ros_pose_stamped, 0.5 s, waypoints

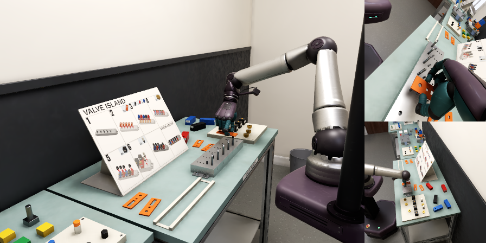R 460 33 75, -3 0 -100, -42 91 1, 16, tips 17 25 107, 18 67 108, 7 45 63, -10 43 56, -22 42 51. Base. Camera -300 829 472, 77 -57 -29, -60 -80 -3
pose: {position: {x: 0.4595, y: 0.0330, z: 0.0754}, orientation: {x: 0.215, y: -0.976, z: -0.001, w: 0.015}}
gripper: {position: 0.0164}
thumb: {thumb_x: 0.0172, thumb_y: 0.0245, thumb_z: 0.1072}
index: {index_x: 0.0175, index_y: 0.0667, index_z: 0.1082}
middle: {middle_x: 0.0065, middle_y: 0.0452, middle_z: 0.0628}
ring: {ring_x: -0.0105, ring_y: 0.0427, ring_z: 0.0560}
little: {little_x: -0.0221, little_y: 0.0422, little_z: 0.0509}
base: {forward: 0.0000, left: 0.0000, turn_left: 0.000}

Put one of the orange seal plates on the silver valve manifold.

pose: {position: {x: 0.4600, y: 0.0327, z: 0.0678}, orientation: {x: 0.215, y: -0.976, z: -0.001, w: 0.015}}
gripper: {position: 0.0010}
thumb: {thumb_x: 0.0180, thumb_y: 0.0335, thumb_z: 0.1038}
index: {index_x: 0.0192, index_y: 0.0565, index_z: 0.1036}
middle: {middle_x: 0.0066, middle_y: 0.0444, middle_z: 0.0632}
ring: {ring_x: -0.0102, ring_y: 0.0426, ring_z: 0.0561}
little: {little_x: -0.0217, little_y: 0.0422, little_z: 0.0508}
base: {forward: -0.0001, left: -0.0001, turn_left: 0.000}
